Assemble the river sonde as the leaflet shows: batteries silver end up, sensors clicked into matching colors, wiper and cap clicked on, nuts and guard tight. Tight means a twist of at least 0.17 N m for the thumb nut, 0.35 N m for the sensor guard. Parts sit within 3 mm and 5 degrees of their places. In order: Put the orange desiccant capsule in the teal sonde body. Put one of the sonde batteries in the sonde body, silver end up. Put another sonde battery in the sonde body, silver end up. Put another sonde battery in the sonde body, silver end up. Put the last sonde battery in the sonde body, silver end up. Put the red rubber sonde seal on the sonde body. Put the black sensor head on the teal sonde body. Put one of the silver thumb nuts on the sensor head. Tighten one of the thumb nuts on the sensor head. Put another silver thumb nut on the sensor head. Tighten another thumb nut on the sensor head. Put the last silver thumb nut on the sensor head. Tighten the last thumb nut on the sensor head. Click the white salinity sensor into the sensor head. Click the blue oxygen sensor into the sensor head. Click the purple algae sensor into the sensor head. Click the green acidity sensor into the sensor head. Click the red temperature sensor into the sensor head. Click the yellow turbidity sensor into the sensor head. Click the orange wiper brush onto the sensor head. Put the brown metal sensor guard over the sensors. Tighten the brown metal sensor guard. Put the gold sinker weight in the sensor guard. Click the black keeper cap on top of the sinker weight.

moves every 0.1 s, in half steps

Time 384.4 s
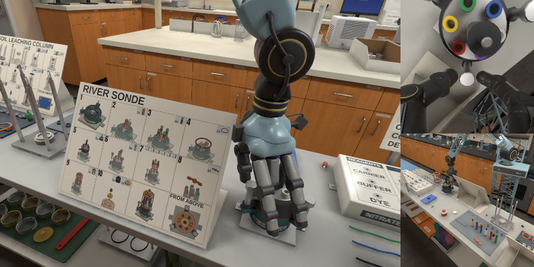C530 R536583350500600500542500409029t500473676i530621660m500525678r470620661e464423351

R500498500500422500500i500504497r500505496
R500498500502464501500r500504497
R497500501502492501500
R498500499500500500500
R501500498
R500500500
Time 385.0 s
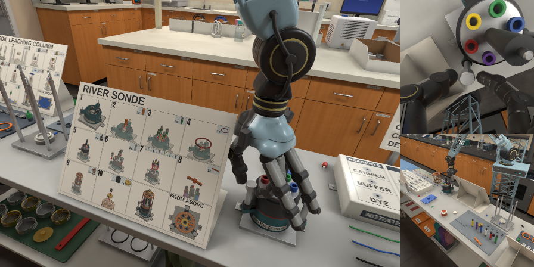C530 R536583350500600500564500424029t500473676i530624657m500525678r470625657e467420346

hold
Rt500502500m500499500
Rt500505500m500496500
Rm500492500
Rt500504500m500496500
Rt500501500m500499500
Rt500505498i500497502m500492497r500498501
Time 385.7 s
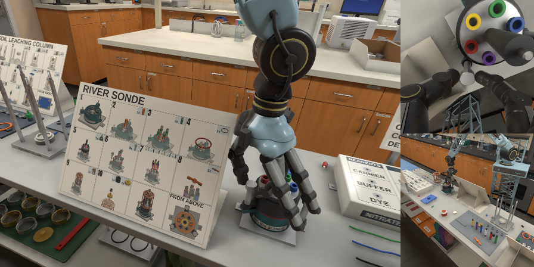C530 R536583350500600500564500423022t500476676i530624657m500522678r470624657e467421346

Rt500510496i500493506m500484494r500494505
Rt500513495i500492506m500480492r500493506
R500500500500508500500i500492506r500492506
R500498500500536500500t500513496i500492506r500492506
R500498500500564500500i500492505r500492506
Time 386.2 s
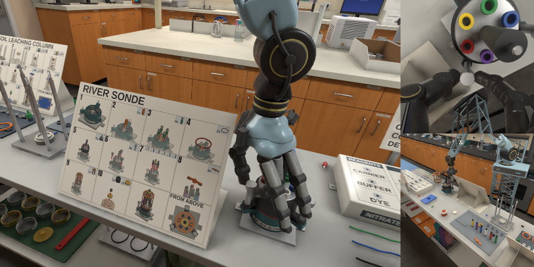C530 R536583350500600500550500414019t500478675i530613666m500520677r470613666e466421348

R500498500500578500500i500492505r500492505
R500498500500580500500i500492505r500492505
R500500500500580500500i500492505r500492505
R500500500500578500500i500492505r500492504
R500498500500578500500i500492504
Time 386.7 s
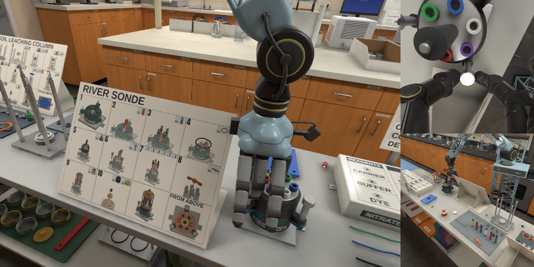C530 R536583350500600500487500401019t500478675i530601673m500520677r470602673e461426357

R500498500500572500500
R500500500498544499500r500495502
Ri500498501
hold
hold
R498498499500500500500t500509497m500486495
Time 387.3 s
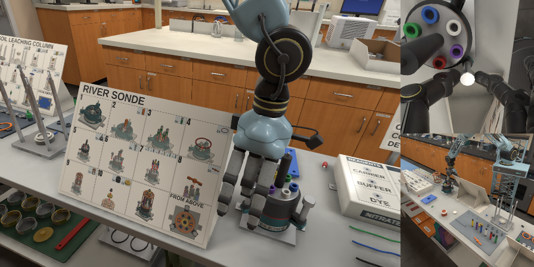C530 R536583350500600500455500411020t500478676i530595676m500521678r470595676e458429362

Rt500503499m500496499r500501500
Rt500499500i500501500m500501500
hold
Rt500499500
Rm500501500r500499500
Rt500498500m500503500
R500500500t500497500
Rm500501500
Ri500509495r500510495
